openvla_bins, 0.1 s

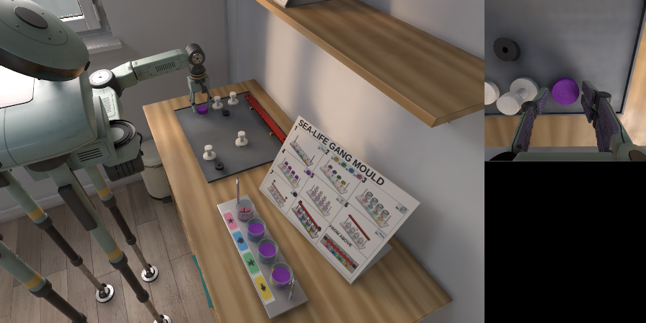R -185 -255 1386, 1 70 72, -92 28 -27, 58. Base. Camera 853, -1 -70 -72

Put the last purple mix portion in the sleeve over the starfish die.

128 128 128 128 128 128 89 128 128 128
